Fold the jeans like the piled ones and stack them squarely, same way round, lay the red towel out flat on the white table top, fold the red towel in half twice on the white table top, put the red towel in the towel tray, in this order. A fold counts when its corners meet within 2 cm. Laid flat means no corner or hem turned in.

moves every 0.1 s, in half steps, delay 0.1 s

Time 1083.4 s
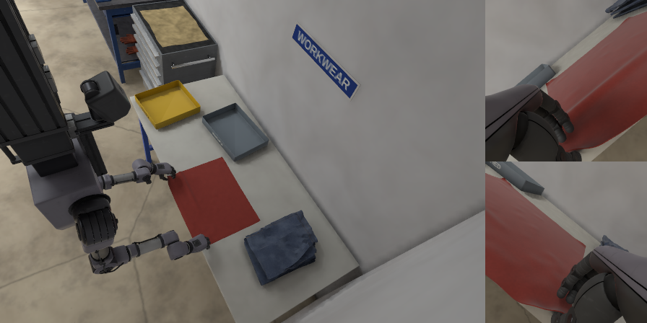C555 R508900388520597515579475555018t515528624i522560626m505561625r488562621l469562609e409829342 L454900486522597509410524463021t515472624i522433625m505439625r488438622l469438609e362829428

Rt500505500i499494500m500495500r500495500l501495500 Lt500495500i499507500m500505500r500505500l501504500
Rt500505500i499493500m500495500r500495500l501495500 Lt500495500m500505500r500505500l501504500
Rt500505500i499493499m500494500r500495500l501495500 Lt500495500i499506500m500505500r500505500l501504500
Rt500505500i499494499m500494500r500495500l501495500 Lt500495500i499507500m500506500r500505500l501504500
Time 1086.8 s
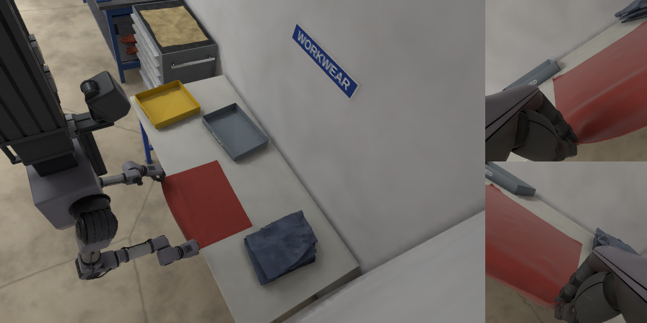C555 R497899382516596522585475547000t514538625i521548625m505548626r489547622l472548609e399827335 L443899480526596503414525455000t514461625i521450625m505452626r489453622l472452609e352827423

R515466506503500502500 L519466511
R521458507505500503500 L526456515497502498500
R523460508505498503500 L527456513497502498500
R525464509503498502500 L528460516496500500500
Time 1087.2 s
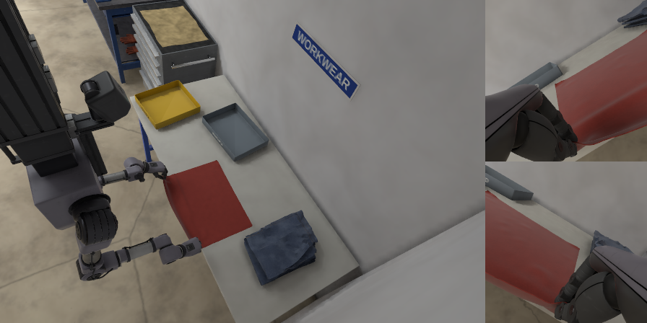C555 R500892383515596524585475546000t514538625i521548625m505548626r489547622l472548609e400827334 L447892482528596500414525455000t514460625i521450625m505452626r489453622l472452609e352827424

R529466514 L531464518496500500500
R532468516503500504500 L533464519496502500500
R532468516 L533464519
R532468513503500504500 L534466517497500501500
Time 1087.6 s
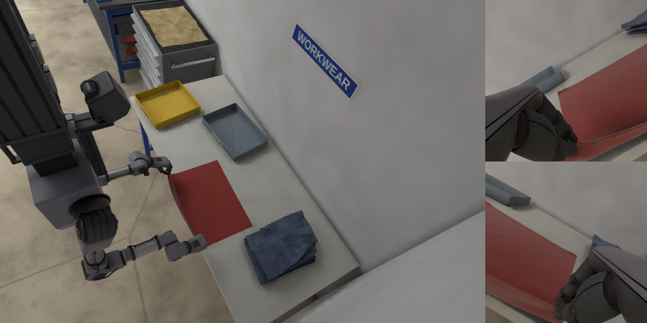C555 R507884387512596526585476547000t514538625i521548625m505548626r489547622l472548609e406828335 L455883486528596497414523455000t514460625i521450625m505452626r489453622l472452609e358829428

R529472514 L531468515496500500500
R519482511 L521478512
hold
R498500499
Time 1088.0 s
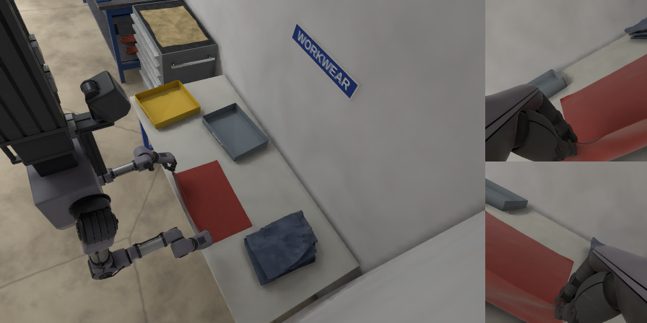C555 R512880389511596527585477546000t514538625i521548625m505548626r489547622l472548609e410829336 L459879489528596495414523454000t514460625i521450625m505452626r489453622l472452609e361829431

hold
hold
hold
R498500499 B501500500
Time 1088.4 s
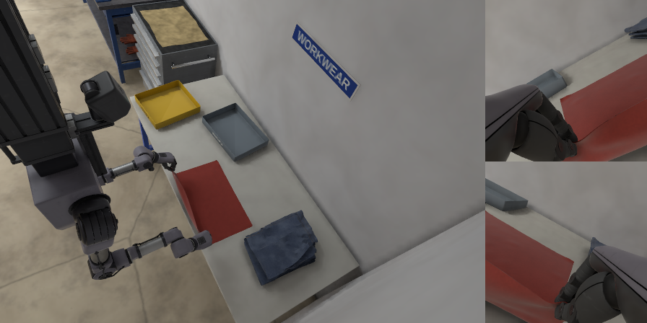C555 R511880389511596527585477546000t514538625i521548625m505548626r489547622l472548609e410829336 L459879488528596495414523454000t514460625i521450625m505452626r489453622l472452609e361829431

R497500498 L497500498 B502500500
R495500497 L495500497 B503500500
R493500496 L493500496 B504500500
R490500494 L490500494 B506500500
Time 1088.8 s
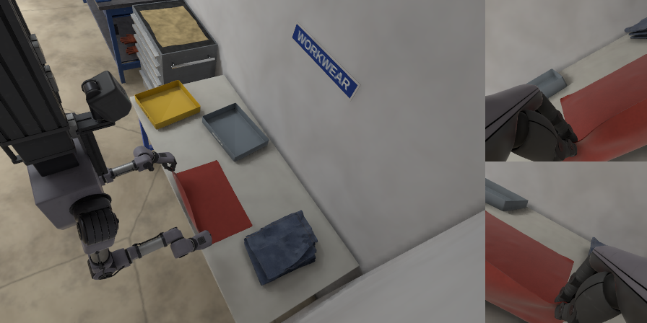C555 R511880389511596527585477546000t514538625i521548625m505548626r489547622l472548609e410829336 L459879488528596495414523454000t514460625i521450625m505452626r489453622l472452609e361829431

R488500493 L488498493 B508500500
R484500491 L484498491 B509500500
R481500489 L483500490 B510500500
R479500488 L479502488 B512500500
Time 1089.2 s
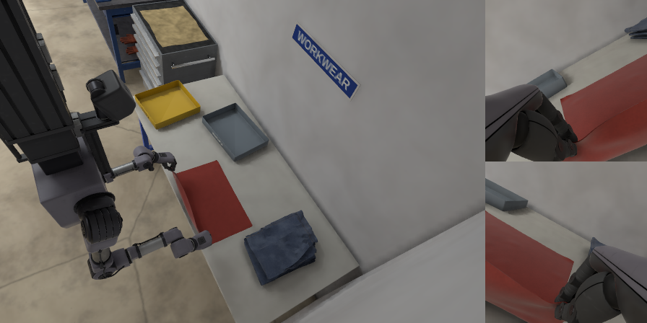C555 R511880389511596527585477546000t514538625i520548625m505548626r489547622l472548609e410828336 L459879488528596495414523454000t514460625i521450625m505452626r489453622l472452609e361829431

R479500488 L477500487 B513500500
R476500489 L476500486 B514500500
R473500487 L476500486 B514500500
R472500484 L474500485 B515500500
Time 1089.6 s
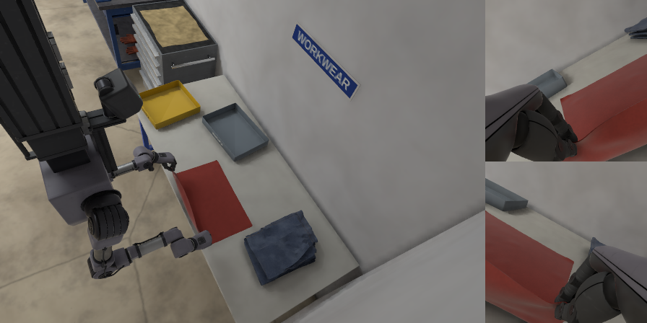C555 R511880389511596527585477546000t514538625i520548625m505548626r489547622l472548609e410827336 L459879488528596495414523454000t514460625i521450625m505452626r489453622l472452609e362828430

R472500484 L472500484 B516499500
R472500484 L470500483 B517499500
R470502483 L469500482 B518500500
R469500482 L470500483 B518500500
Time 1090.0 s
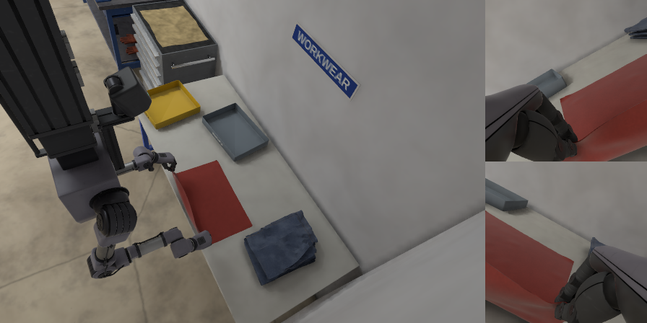C555 R511881388511596527586477546000t514538625i520548625m505548626r489547622l472548609e410824337 L459879488528596495414523454000t514460625i521450625m505452626r489453622l472452609e362825430

R470500483500498500500 L469500485 B517500500
R471500482 L470502483 B517500500
R470500483 L470502483 B516500500
R471500486 L471500486 B516500500
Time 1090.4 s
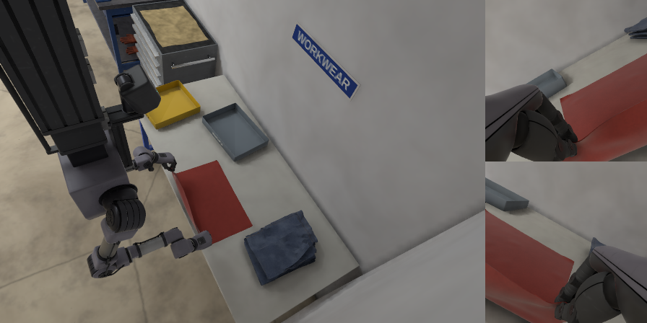C555 R511880388511596527585477547000t514538625i520548625m505548626r489547622l472548609e411822336 L459879488528596495414523454000t514460625i521450625m505452626r489453622l472452609e363823430

R472500484 L472500484 B516500500
R472500484 L472500484 B516500500
R476500486 L476500486 B515500500
R477500487 L477500487 B513500500
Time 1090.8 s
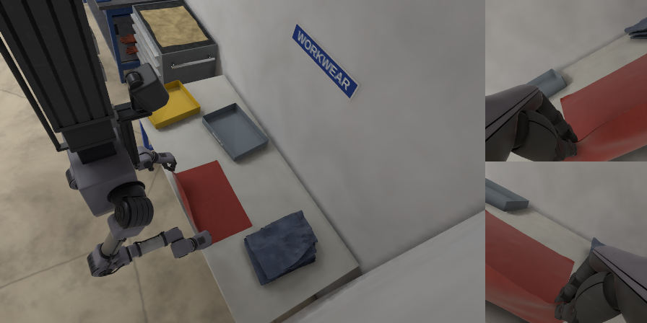C555 R511880389511596527585477547000t514538625i520548625m505548626r489547622l472548609e412819337 L459879488528596495414523454000t514460625i521450625m505452626r489453622l472452609e363820431

R479500488 L479500488 B512500500
R479502488 L479500488 B511499500
R483500490 L483500490 B510499500
R486500492 L486500492 B509500500
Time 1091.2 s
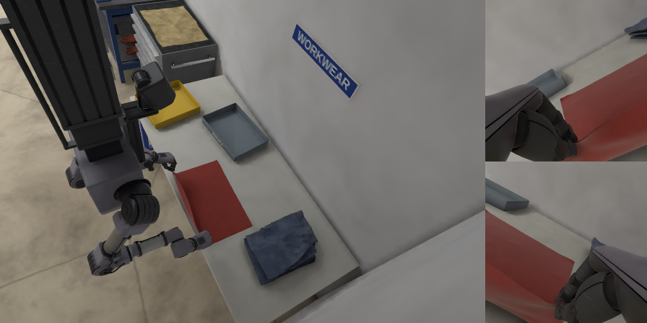C555 R511880389511596527585477547000t514538625i520548625m505548626r489547622l472548609e412817337 L459879488528596495414523454000t514460625i521450625m505452626r489453622l472452609e364818431

R488500493 L488500493 B507500500
R490500497 L490500497 B505500500
R493500496 L494502494 B503500500
B502500500
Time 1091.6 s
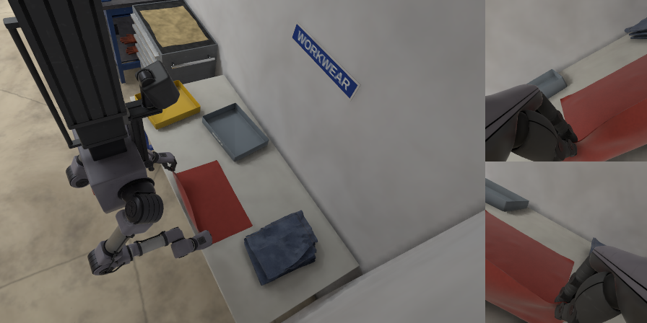C555 R511880388511596527585477547000t514538625i520548625m505548626r489547622l472548609e413815337 L459879488528596495414523454000t514460625i521450625m505452626r489453622l472452609e365817431

L498500499
hold
hold
R498500499
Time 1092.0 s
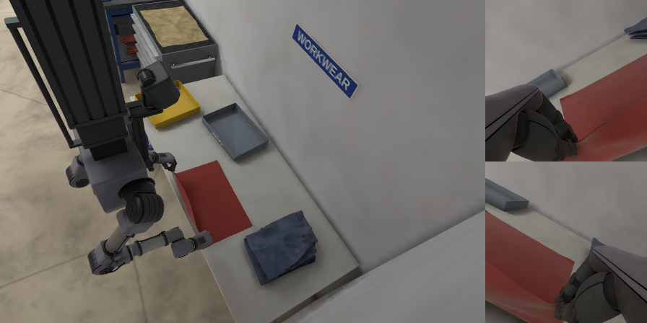C555 R511880389511596527585477547000t514538625i520548625m505548626r489547622l472548609e413815337 L459879488528596495414523454000t514460625i521450625m505452626r489453622l472452609e365816431

hold
hold
hold
hold
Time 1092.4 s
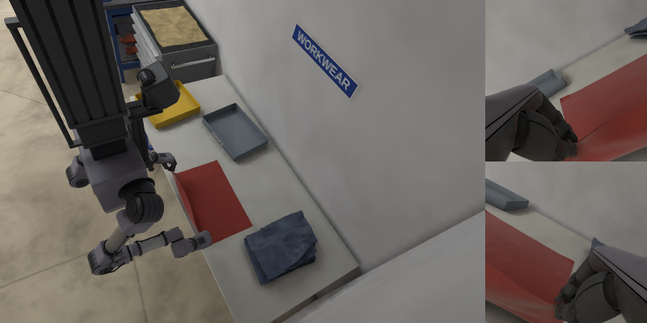C555 R511880389511596527585477547000t514538625i520548625m505548626r489547622l472548609e413815337 L459879488528596495414523454000t514460625i521450625m505452626r489453622l472452609e365816431

hold
R512488507 L514486508
R525476512499500502500 L526474515
R534470517 L534466521499500502500
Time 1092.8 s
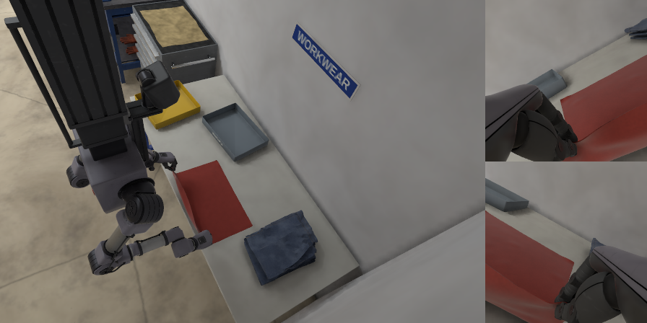C555 R512879389511596527585477547000t514538625i520548625m505548626r489547622l472548609e413815338 L461877489528596495414523454000t514460625i521450625m505452626r489453622l472452609e365817431

R534470517 L534466521
R531470515499502502500 L532466520
R532470516 L533466519501500503500
R532470516497500501500 L535466520
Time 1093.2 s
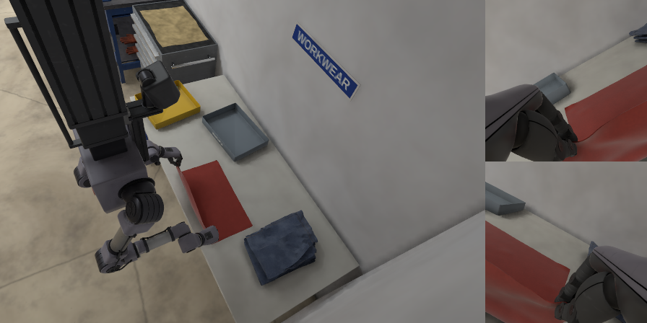C555 R519873392510596526586479547000t514538625i520548625m505548626r489547622l472548609e418819340 L468870493527596495414521454000t514460625i521450625m505452626r489453622l472452609e371820434

R532470516497500501500 L535468520499500502500
R532470516498500503500 L534468521498500503500
R534474517497500505500 L535470520497500505500
R534474517497500505500 L538470519497500505500
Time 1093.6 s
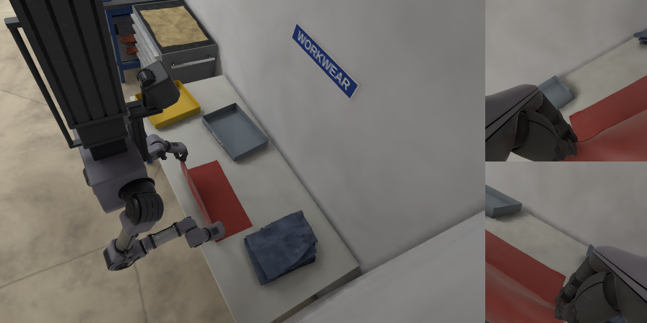C555 R527866396508597524586481547000t514538625i521548625m505548626r489547622l472548609e427823345 L476863498524597494413518454000t514460625i521450625m505452626r489453622l472452609e381825438

R536474518497500505500 L539470520497500505500
R534474517497500505500 L538470519497500505500
R534478517497500505500 L538476519497500505500
R534496517494500506500 L538496519498500508500
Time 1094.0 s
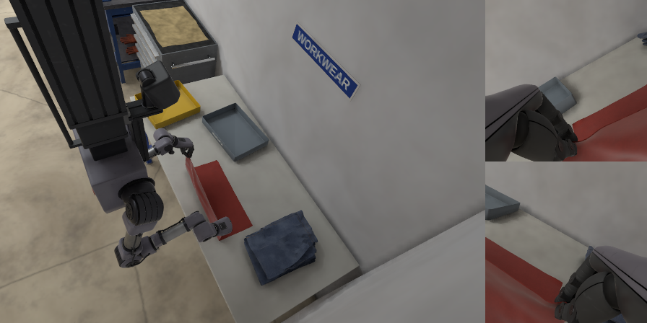C555 R533861399505597523587485547000t514538625i521548625m505548626r489547622l472548609e433826348 L483857501521597492413515454000t514460625i521450625m505452626r489453622l472452609e390828442

R534516517492500509500 L537518521498500512500
R531526518490500510500 L536528518497500514500
R531528518490500510500 L534530517497500514500
R531528518491500508500 L534530517498500512500
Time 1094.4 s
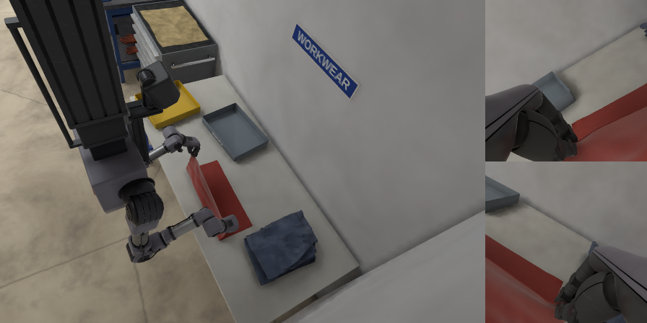C555 R540865403498599517587494548000t514538625i521548625m505548626r489547622l472548609e443829354 L490861505512599489412506453000t514460625i521450625m505452626r489453622l472452609e401829447

R532528516491500508500 L536532518498500512500
R531530518489500508500 L537534516499500513500
R531530518487500507500 L535534515501500514500
R530532517485500506500 L533534514503500515500
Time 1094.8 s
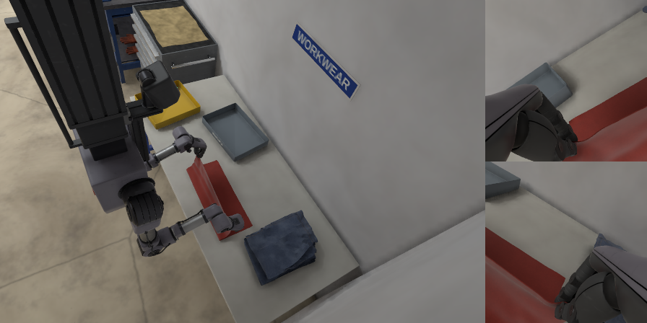C555 R547871406492599510588503548000t514538625i521549625m505548626r489547622l472548609e452830361 L497868508503599488412497454000t514460625i521450625m505452626r489453622l472452609e411830452

R528532516485500506500 L533534514503500515500
R530532517485500506500 L535536515503500515500
R528530516485500506500t504525490 L531532515504500514500
R517518510 L517520510502500508500
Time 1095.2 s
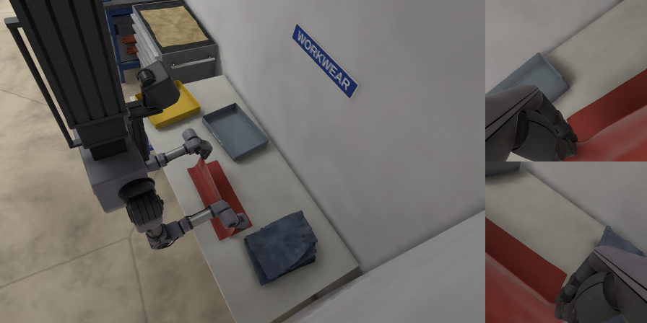C555 R553878409487599499587512548000t514538625i521549625m505548626r489547622l472548609e461830369 L504876511491599490412487453000t514460625i521450625m505452626r489453622l472452609e422828456

L505508503
hold
hold
hold
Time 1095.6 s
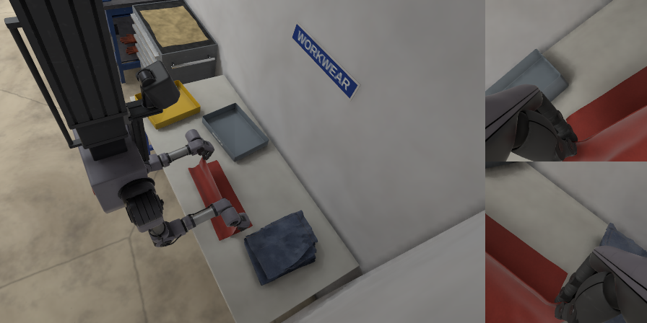C555 R554880410486599497587514547000t514538625i521549625m505548626r489547622l472548609e464829372 L505877512489599490413486453000t514460625i521450625m505452626r489453622l472452609e425827458

hold
hold
L499500502
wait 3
R511510504497498501500 L510512506501500503500
R520520509495498502500 L521522512502500505500
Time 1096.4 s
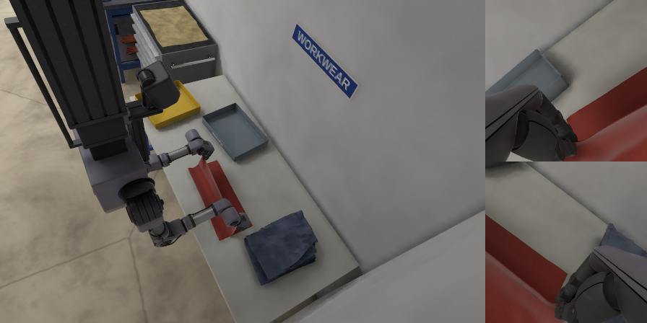C555 R554880410486599497587513547000t514538625i521549625m505548626r489547622l472548609e464829372 L505877512489599490413486453000t514460625i521450625m505452626r489453622l472452609e425827458

R527524513494500503500 L529526514502502505500
R524526514494500503500 L529528514501502507500
R524526514495500502500 L526528515501500507500
R524524514495500502500 L528526516502500505500
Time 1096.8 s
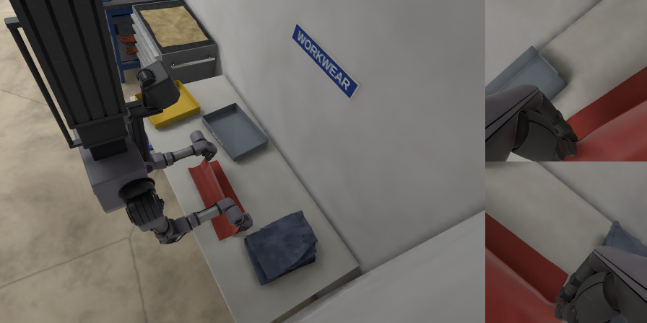C555 R558884412484598493586517547000t514538625i521549625m505548626r489547622l472548609e470828375 L510883514485598491413482454000t514460625i521450625m505452626r489453622l472452609e431825461

R524524514495500502500 L526526515502500505500
R524524511494498503500 L527528513502500505500
R525524512494498503500 L527528513502500505500
R526524510495500504500 L529526514499502506500
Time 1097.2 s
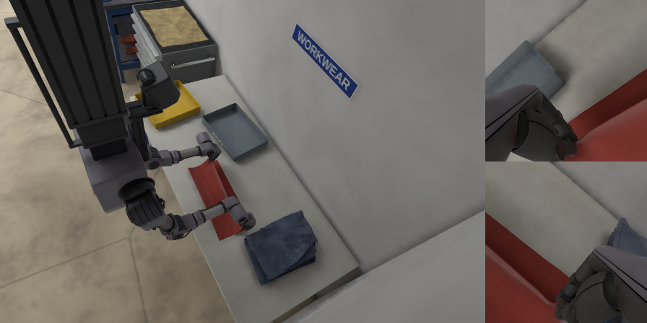C555 R563890414482598489586521547000t514538625i521549625m505548626r489547622l472548609e477826379 L516888517480598491414479454000t514460625i521450625m505452626r489453622l472452609e439822466

R525524512495500504500 L528526516499502506500
R523520513496500503500 L526524515499500506500
R514512508497500501500 L516516509
L505506503
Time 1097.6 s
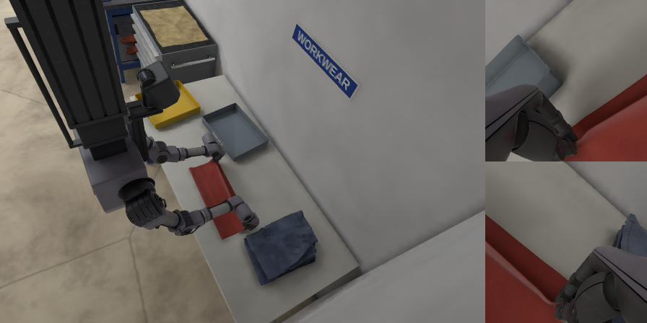C555 R568895417479597485585525546000t514538625i521549625m505548626r489547622l472548609e485822383 L521894520475596491415474455000t514460625i521450626m505452626r489453622l472452609e448816472

hold
hold
R502500501
hold
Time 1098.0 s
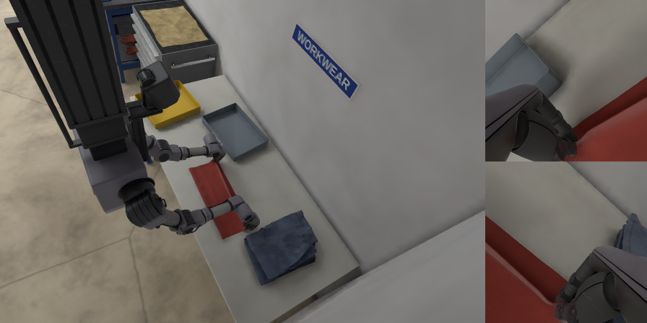C555 R569895417479597485585525546000t514538625i521549625m505548626r489547622l472548609e486822384 L522895520475596491415474455000t514460625i521450626m505452626r489453622l472452609e449815473

hold
hold
R498500499 L497500498 B501500500
R493500496 L493500496 B503500500
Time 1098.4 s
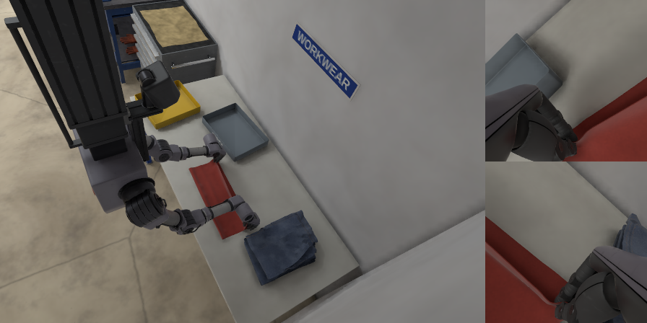C555 R569895417479597485585525546000t514538625i521549625m505548626r489547622l472548609e486822384 L522895520475596491415474455000t514460625i521450626m505452626r489453622l472452609e449815473

R490500494 L489500496 B506500500
R486500492 L487498495 B508499500
R483500493 L483500493 B510499500
R478500490 L478500490 B512499500
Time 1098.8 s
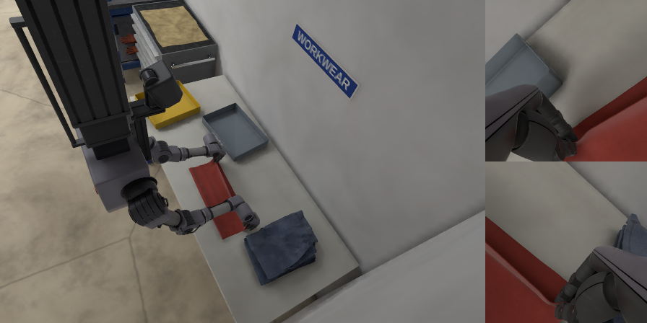C555 R569895417479597485585525546000t514538625i521549625m505548626r489547622l472548609e485823384 L522895520475596491415474455000t514460625i521450626m505452626r489453622l472452609e449817472

R475500488 L474500490 B514499500
R475500488 L474500490 B515499500
R474500485 L473500487 B515499499
R471500486 L470500488 B516499499
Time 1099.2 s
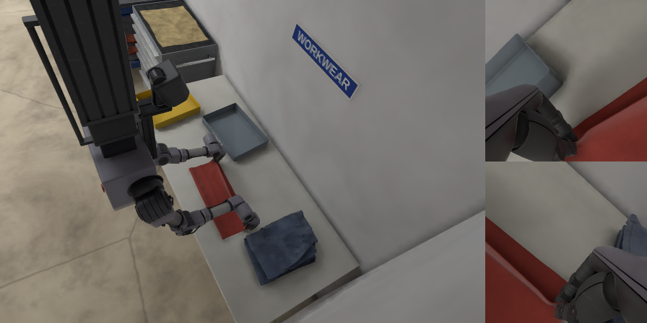C555 R569895417480597485585525546000t514538625i521549625m505548626r489547622l472548609e485825384 L522895520475596491415474455000t514460625i521450626m505452626r489453622l472452609e448820471

R470500488 L470500488 B516499500
R473502487 L470500488 B516498500
R475500488 L472500489 B515498500
R474500485499498502500 L473502487 B514499500
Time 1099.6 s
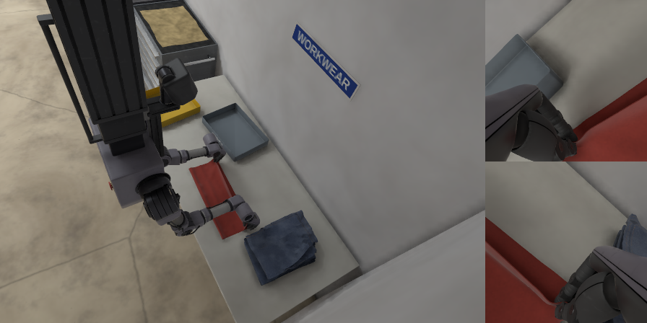C555 R569895417480597485585525546000t514538625i521549625m505548626r489547622l472548609e484827384 L522894520476597491415474455000t514460625i521450626m505452626r489453622l472452609e448824470

R476500489 L475500491 B513499500
R477502492 L479500493 B512499500
R482500492 L482502492 B510499499
R488500493 L485500494 B508500499
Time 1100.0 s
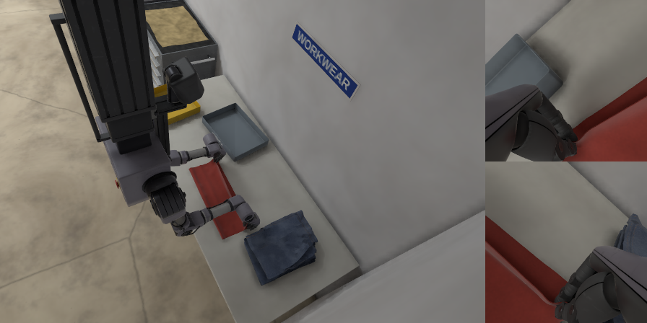C555 R569895417479597485585526547000t514538625i521549625m505548626r489547622l472548609e484828384 L522895520475597491415474455000t514460625i521450626m505452626r489453622l472452609e448826469

R490500494 L489500496 B506500500
R495500497 L494500499
R498500499 L498500499
hold
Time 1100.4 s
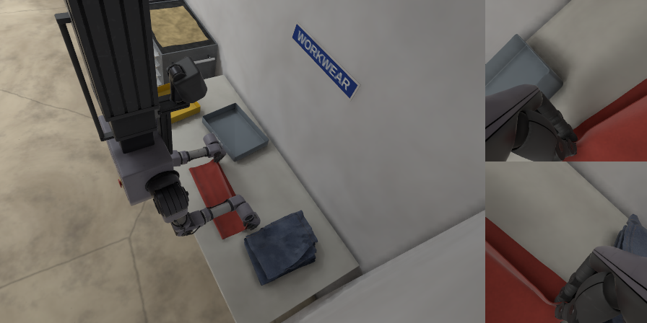C555 R569895417479597485585526547000t514538625i521549625m505548626r489547622l472548609e485829385 L522895520475596491415474455000t514460625i521450626m505452626r489453622l472452609e448826469

hold
hold
hold
R507504504496500507500 L505504503499500502500
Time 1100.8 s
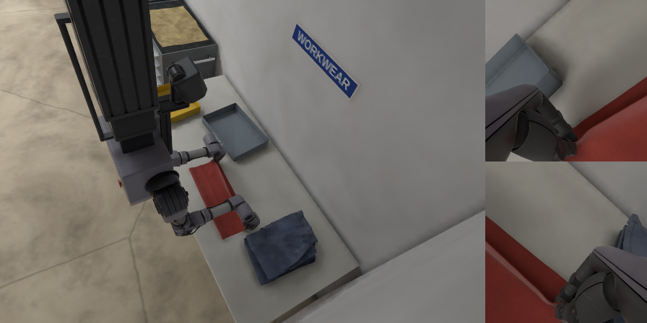C555 R569895417479597485585526547000t514538625i521549625m505548626r489547622l472548609e484829385 L522895520475596491415474455000t514460625i521450626m505452626r489453622l472452609e448826469

R514506508492500514500 L509506505497500505500
R521506512491500516500 L514506508497500505500
R517508510490500517500 L514506508497500505500
R514508508490500517500 L510508506499500506500
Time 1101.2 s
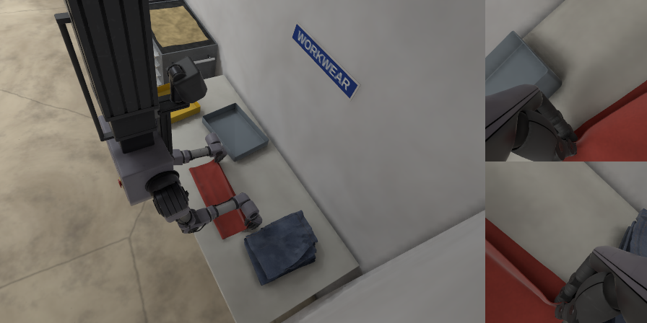C555 R571897419470593480582536545000t514538625i521549625m505548626r489547622l472548609e491827388 L524896521473596489416471455000t514460625i521450626m505452626r489453622l472452609e451825471

R514508508491500516500 L510508503498500508500
R514506508491500516500 L511506504496500507500
R510508506490500517500 L508506502497500505500
R510508506491500516500 L505508503497500505500
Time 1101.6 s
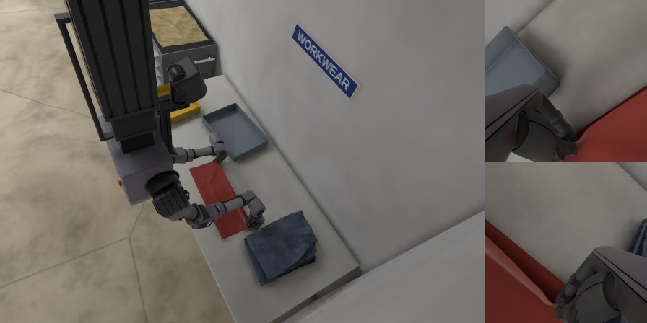C555 R573898420459587474577549542000t514538625i521549625m505548626r489547622l472548609e501824392 L526897522468594487417465456000t514460625i521450626m505451626r489453622l472452609e456823474

R510506503491500516500 L506508501497500505500
L505504503
R503500502498500503500
hold
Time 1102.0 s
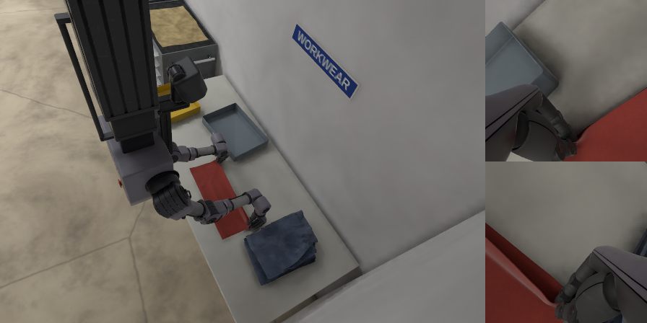C555 R575899421451582470572557540000t514539625i521549625m505549626r489547622l472548609e510819396 L527898522465593486418462456000t514460625i521450626m505451626r489453622l472452609e459822476

hold
hold
hold
hold
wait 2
